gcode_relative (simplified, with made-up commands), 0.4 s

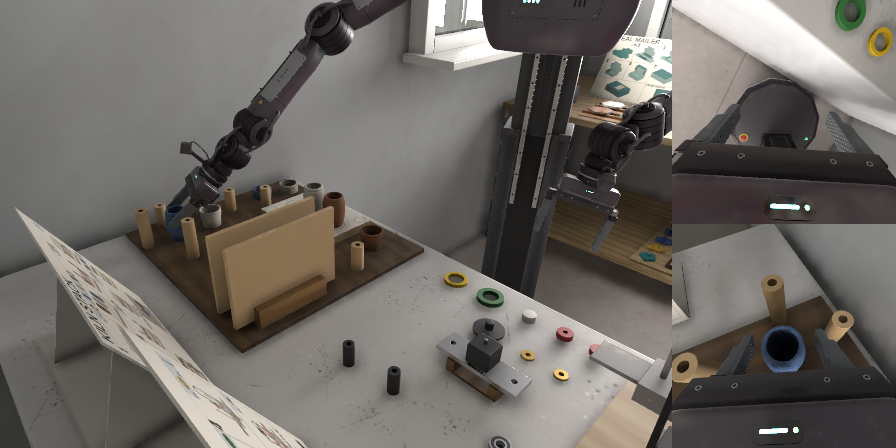R 490 -732 779, 57 -51 -65, -67 -74 0, 76. L 214 114 789, 22 -19 -96, 5 -98 20, 110. Base. Camera 1228 82 1322, -78 -40 -49, -45 89 -1

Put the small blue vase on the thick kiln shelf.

T1 G91 G1 X-0.4 Y0.6 Z-16.9
